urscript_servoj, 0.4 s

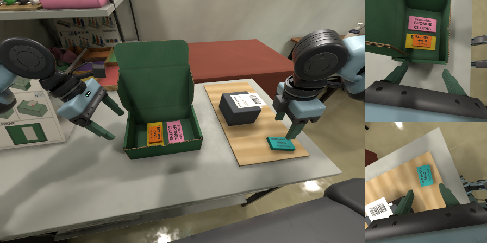R joints 155 68 -115 124 97 -101 159, 402 -373 110, -8 -24 -97, -96 27 1, 64. L joints 126 42 -85 99 111 -79 -44, 517 123 117, -9 -41 -91, -98 20 0, 86. Torso joints 318. Base. Head -13 48. Camera 218 -17 417, 65 -15 -75, -22 -98 0
servoj([2.7021, 1.1923, -2.0135, 2.1725, 1.6976, -1.7704, 2.7688]) # right
rq_move(106) # right
servoj([2.1966, 0.7264, -1.4801, 1.7289, 1.9330, -1.3746, -0.7761]) # left
rq_move(56) # left
set_torso([0.318])
set_base([0.000, 0.000, 0.0000])
set_head([-0.2207, 0.8424])

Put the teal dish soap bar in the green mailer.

servoj([2.6223, 1.2918, -2.0559, 2.1962, 1.5681, -1.7201, 2.7290]) # right
set_base([0.000, 0.000, -0.0001])
